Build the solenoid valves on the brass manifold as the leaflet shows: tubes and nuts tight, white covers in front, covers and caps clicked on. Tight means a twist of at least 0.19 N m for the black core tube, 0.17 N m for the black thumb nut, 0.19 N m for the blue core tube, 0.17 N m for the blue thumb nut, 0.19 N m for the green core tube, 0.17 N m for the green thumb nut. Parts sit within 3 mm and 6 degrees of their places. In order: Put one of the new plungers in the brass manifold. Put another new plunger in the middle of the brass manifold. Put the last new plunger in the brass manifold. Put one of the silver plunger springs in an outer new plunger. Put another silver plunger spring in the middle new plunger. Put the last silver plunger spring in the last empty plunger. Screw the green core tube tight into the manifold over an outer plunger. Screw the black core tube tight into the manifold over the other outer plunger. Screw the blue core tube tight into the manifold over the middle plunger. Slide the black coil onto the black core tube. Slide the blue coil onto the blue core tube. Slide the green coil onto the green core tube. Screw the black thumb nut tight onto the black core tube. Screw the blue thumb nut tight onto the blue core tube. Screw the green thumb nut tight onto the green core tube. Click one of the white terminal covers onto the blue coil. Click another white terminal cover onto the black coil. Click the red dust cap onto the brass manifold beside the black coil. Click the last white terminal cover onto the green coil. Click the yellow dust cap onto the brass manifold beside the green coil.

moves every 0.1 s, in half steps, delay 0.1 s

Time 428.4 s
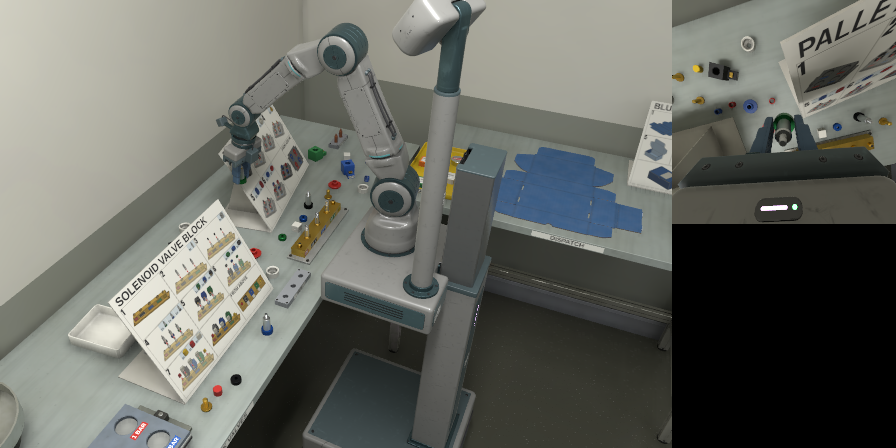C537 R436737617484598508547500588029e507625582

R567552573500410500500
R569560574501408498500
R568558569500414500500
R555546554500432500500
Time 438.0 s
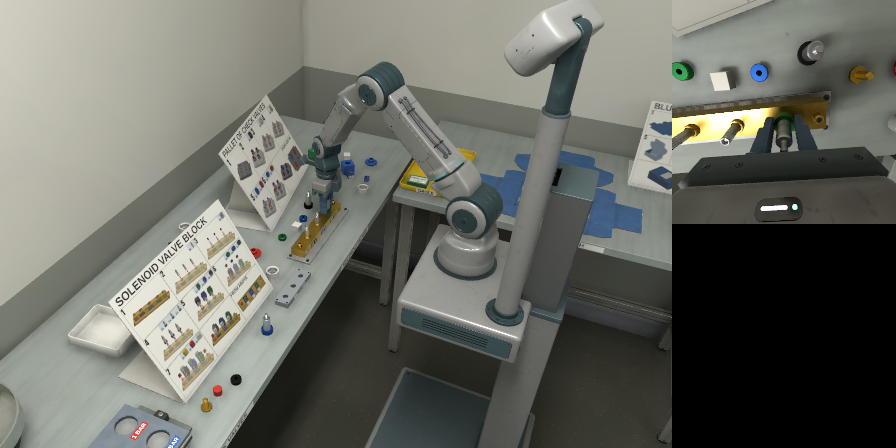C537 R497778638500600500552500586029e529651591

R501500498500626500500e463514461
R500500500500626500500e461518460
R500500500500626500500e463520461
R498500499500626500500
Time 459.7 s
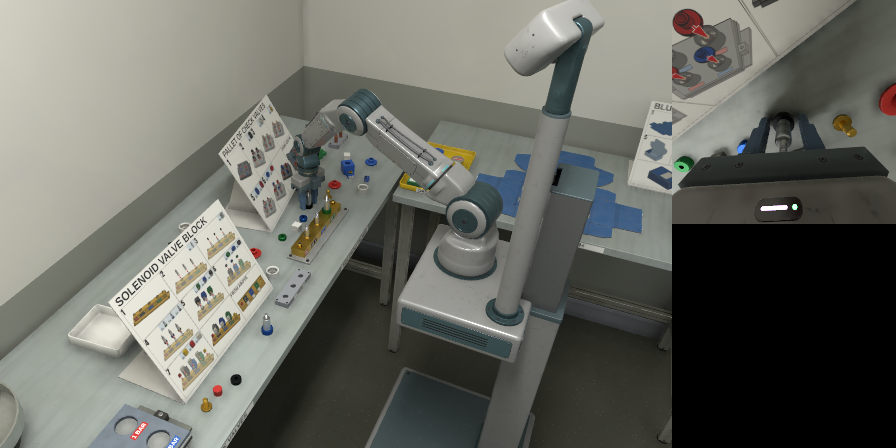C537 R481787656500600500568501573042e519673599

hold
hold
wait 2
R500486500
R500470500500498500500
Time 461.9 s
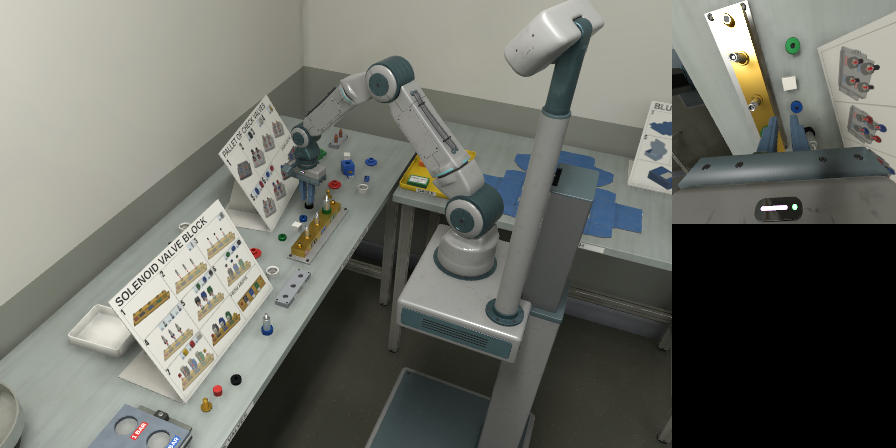C537 R482765632501600500415501553017e536647593

R503498499
R499502508500496500500
R499506532500482500500
R499508557500466500525
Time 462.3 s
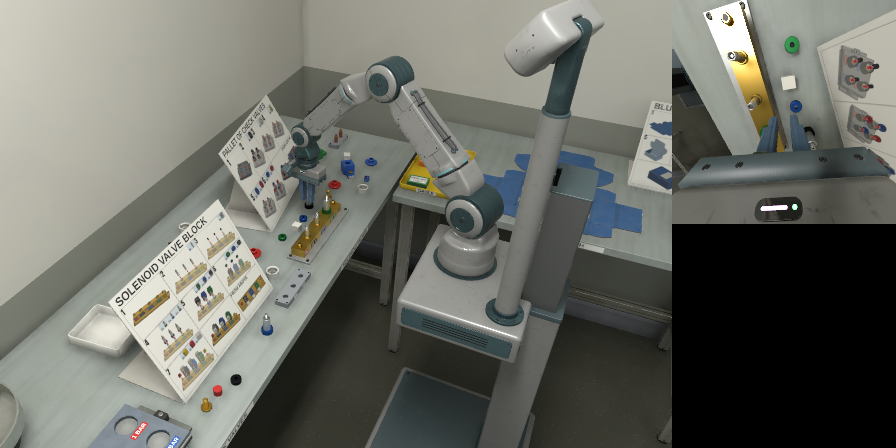C537 R482765633500600500414500551017e536648594

R500514587500448500500
R499518602500440500500
R501516592500448500500
R502512565500464500500
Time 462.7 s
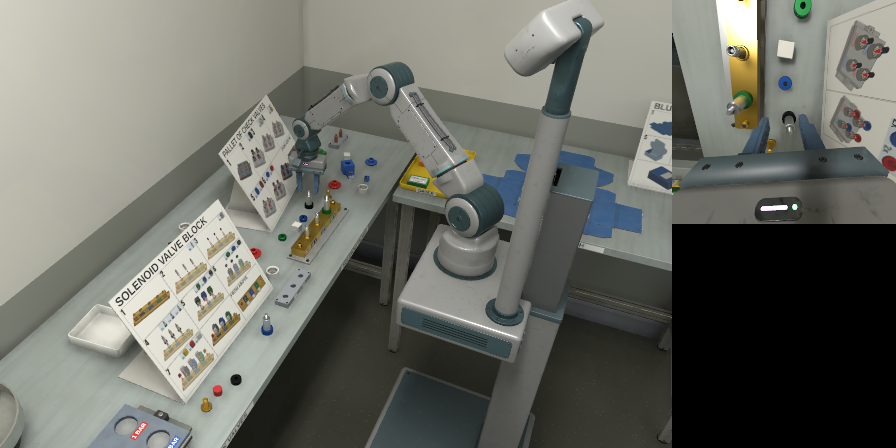C537 R482768650501600500402501517042e538655605

R502506530500480500500
hold
R498498499
hold
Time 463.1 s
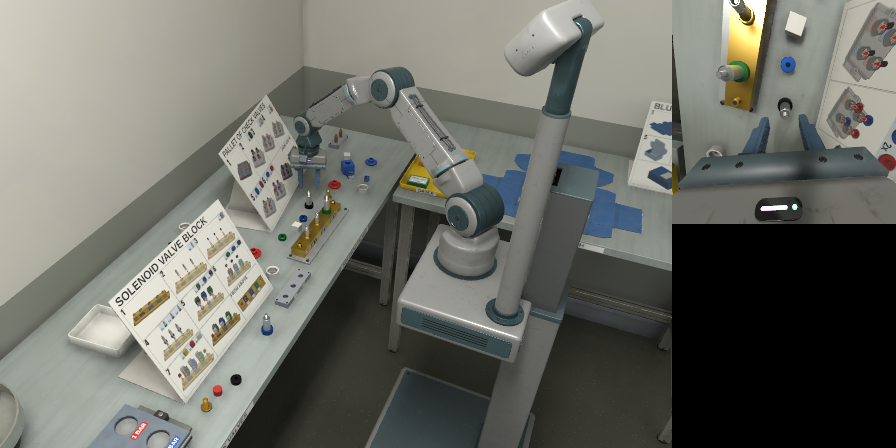C537 R482769656501600500400501505042e539660611

R500506500
R500524500
R499542502
R497556501
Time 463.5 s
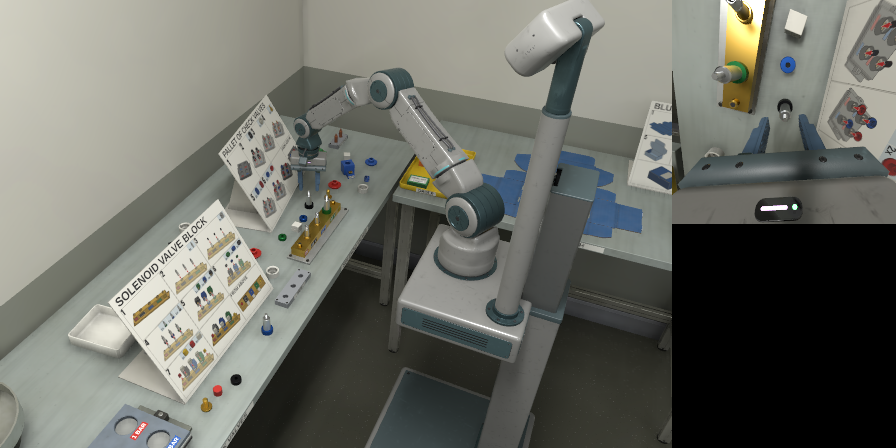C537 R482772656501600500400501505042e538661611

R500560500
R501558498
R501548498
R498532499
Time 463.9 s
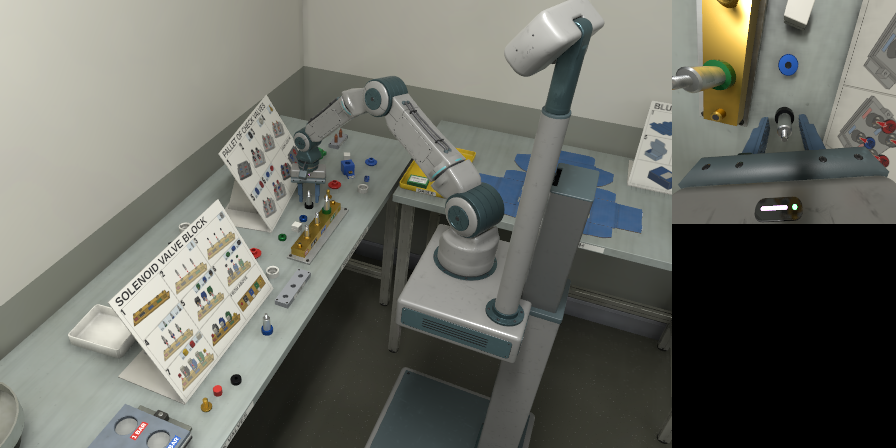C537 R482784656501600500400501505042e536668614

R500518500
hold
hold
R500500500500500500475
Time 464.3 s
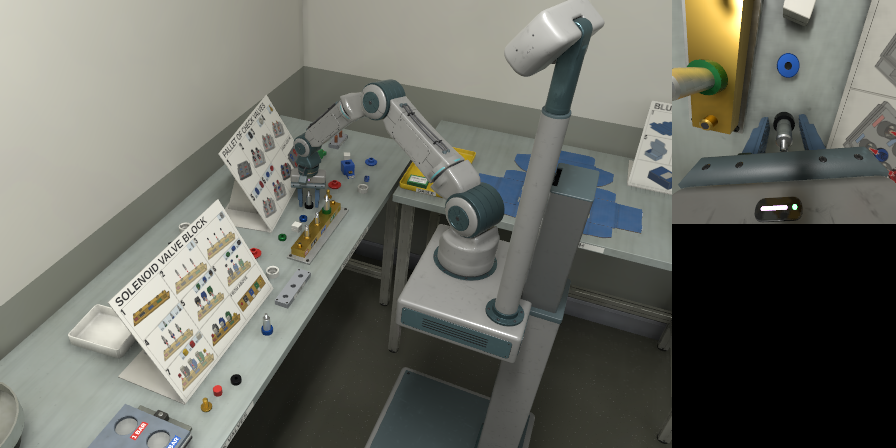C537 R482787656501600500400501505042e534671615

hold
hold
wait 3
R500486500
R501472498
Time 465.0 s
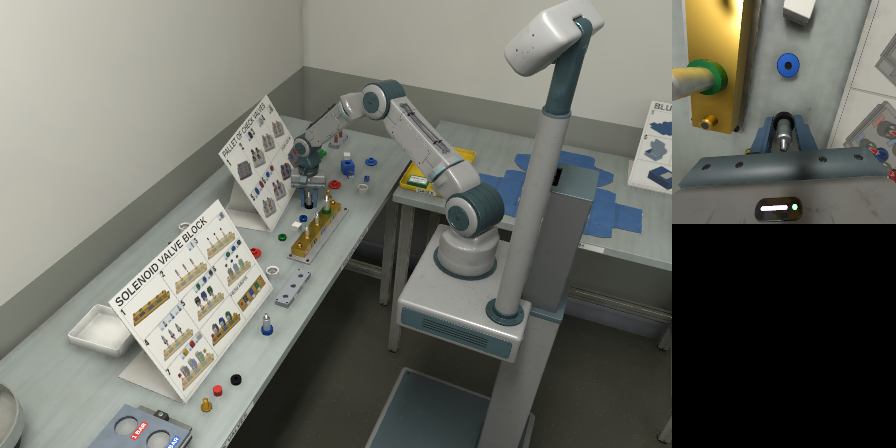C537 R482787656501600500400501505029e534671615

R502450490502492501500e509462482
R504434478500482500500e516448474
R503422456500464500500
R505422434500448500500
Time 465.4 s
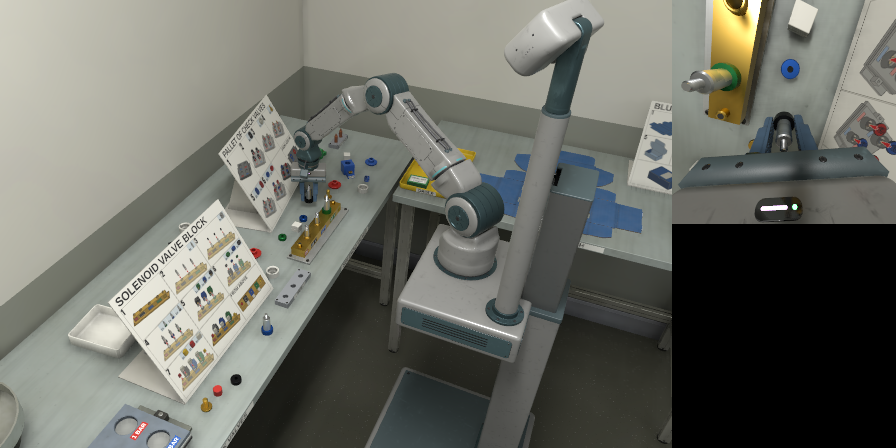C537 R482778654500600501400500499029e536664612

R504434406500430500500
R504450382498420499500
R503468367499414497500
R500484364500414500500
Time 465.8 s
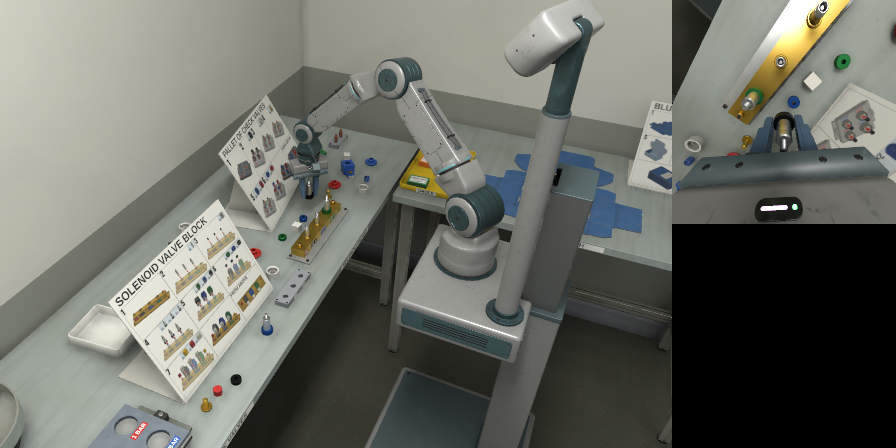C537 R483765636500600501411500455029e543650604

R499502374500422500500
R499514391498434499500
R499520421498450499500
R498520448498466499500
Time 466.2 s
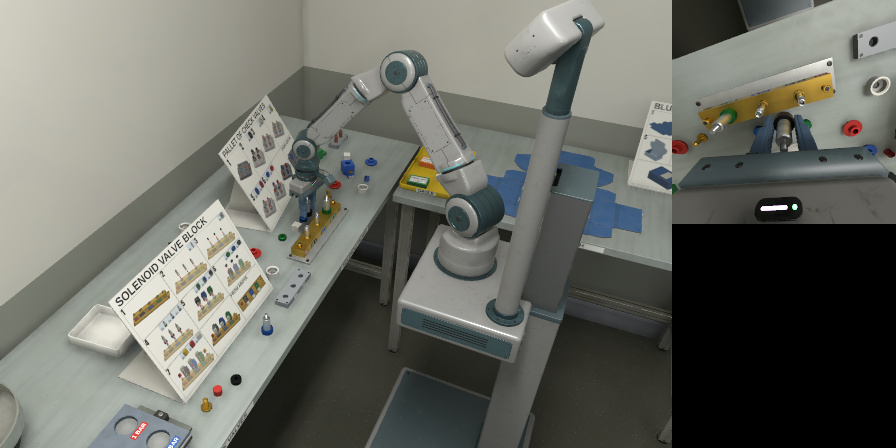C537 R483764611500600501448501415029e544643596

R500514477500484500500
hold
R500500500
hold
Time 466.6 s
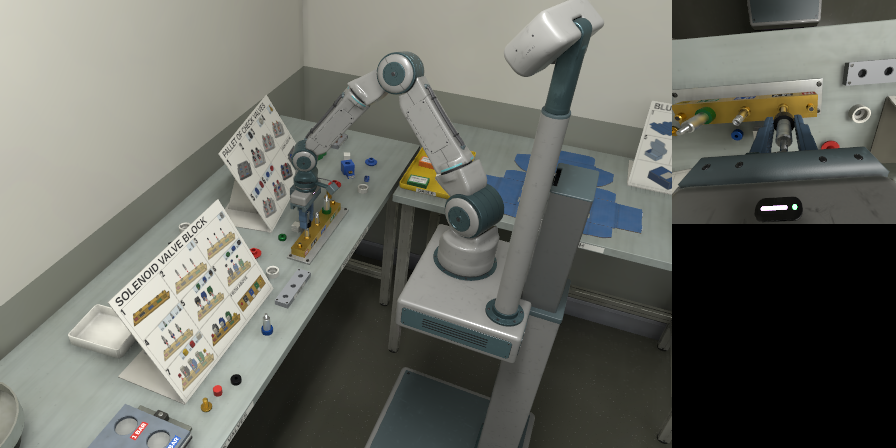C537 R482767604500600501462501408029e542644596

hold
R502502501
R504504501
R503508503
R501512503
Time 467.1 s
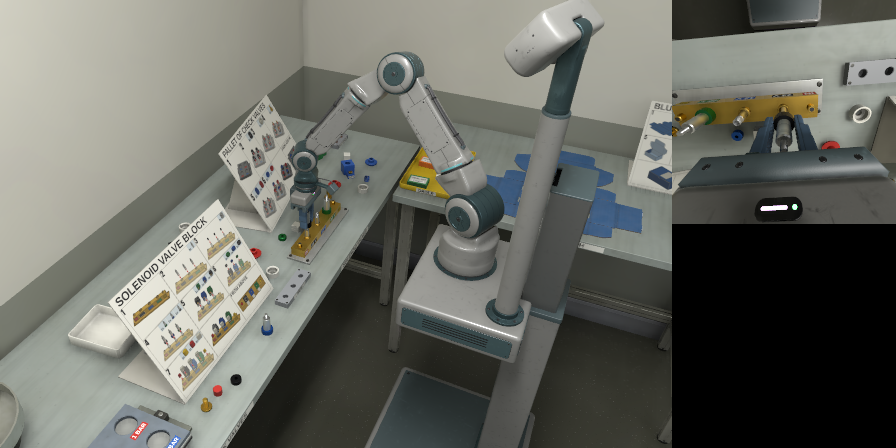C537 R483767604500600501462501408029e542644596

R500516500
R500516500
R500516500
R500514500
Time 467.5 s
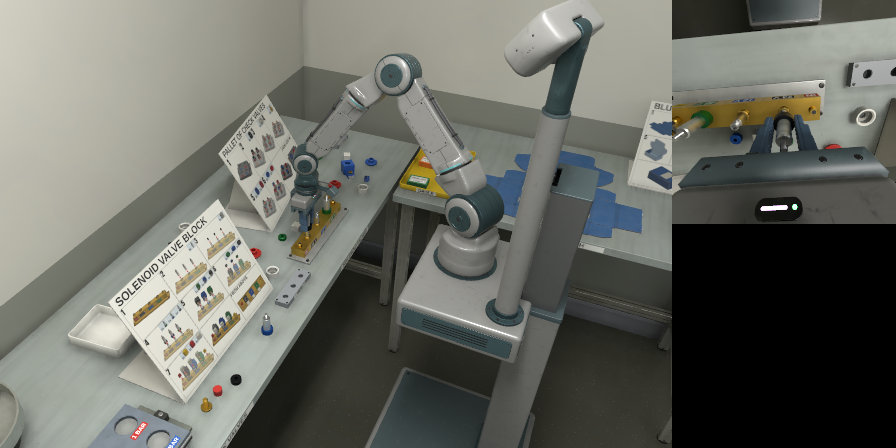C537 R483770604500600501461501408029e541646597

R500512500
R500510500
hold
hold
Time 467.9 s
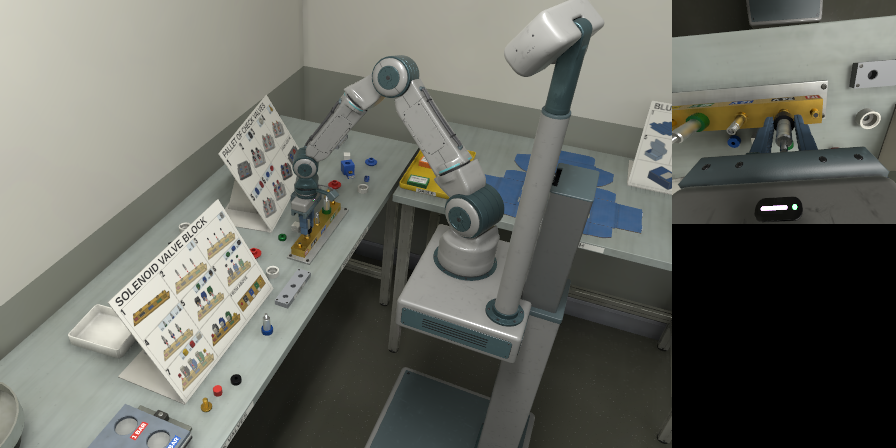C537 R483773604500600501462501408029e540647597

hold
R501510498
R501522498
R501522498
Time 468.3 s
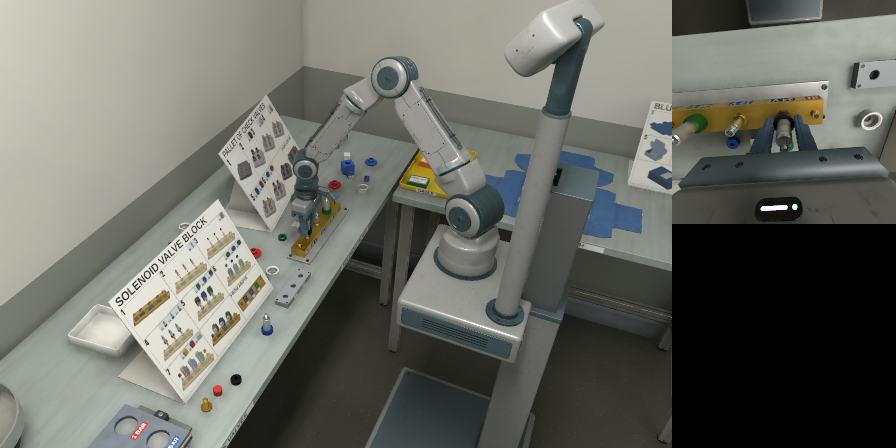C537 R483775604500600501461501408029e539647597

R500516500
hold
R498504499500508500500
R498504499500550500500
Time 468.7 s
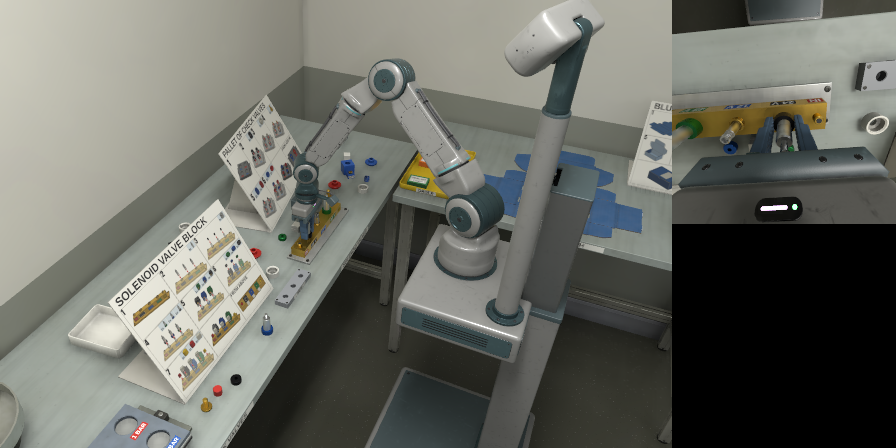C537 R483777604500600501461501408029e537649598

R498504499500594500500
R498504499500620500500
R498504499500628500500
R498504499500628500500
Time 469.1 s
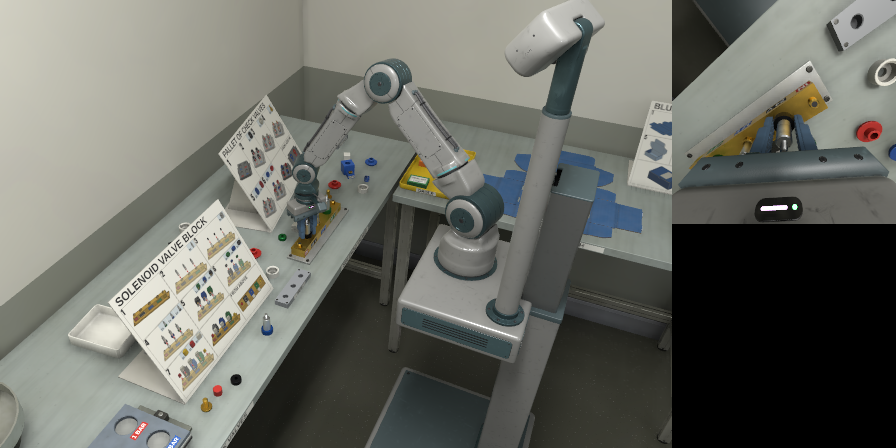C537 R483777604500600501413500450029e535648593

R500504500500628500500e473496452
R500504500500628500500
R500504500500628500500
R500504500499628502500
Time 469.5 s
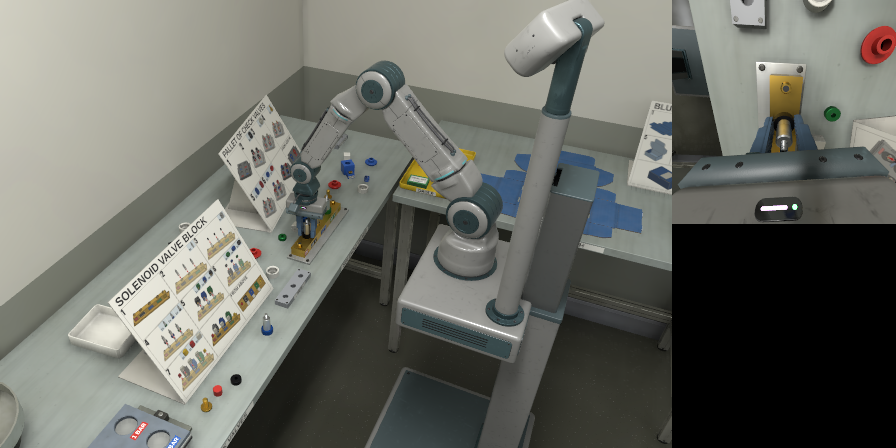C537 R483777604500600500407500537029e530647584

R500504500500628500500
R500504500500628500500
R500504500500628500500
R500504500500628500500e473510452
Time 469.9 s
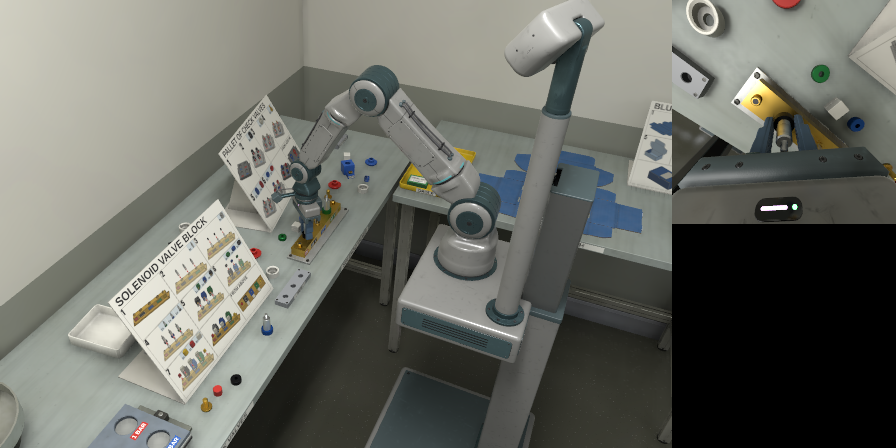C537 R483777604500600500471500596029e525647576

R500504500500628500500e473512450
R500504500500628500500e475514453
R500504500500628500500e476514455
R500504500500628500500e476516455
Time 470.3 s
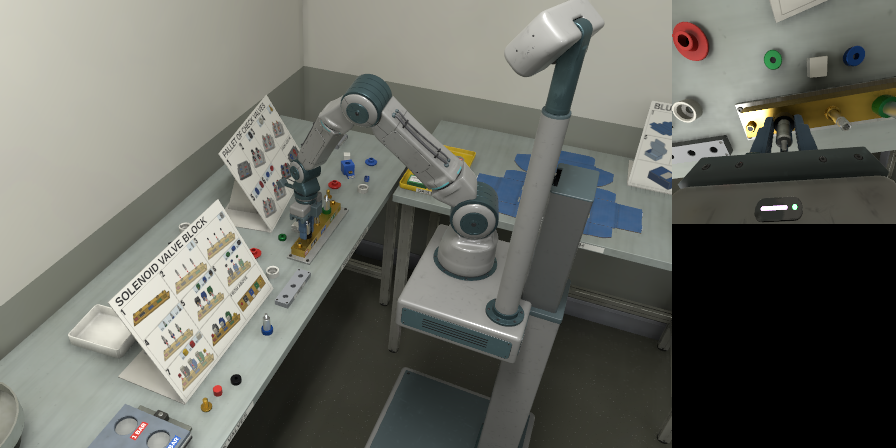C537 R483777605500600500556500583029e521649566

R500504500500628500500e476518455
R501504498499628502500e477520453
R501504498499628502500
R501504498500628500500
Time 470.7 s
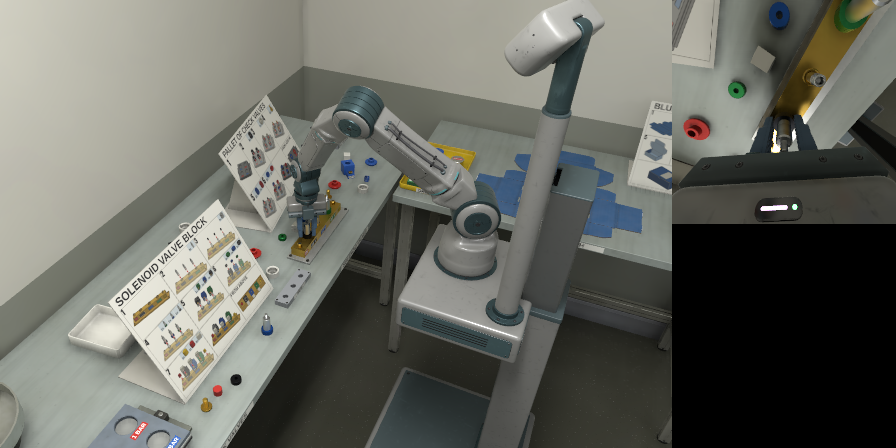C537 R483778605499600500600501508029e516652557

R501504498500628500500
R499504497500626500500
R499504497500626500500
R499504497499628502500
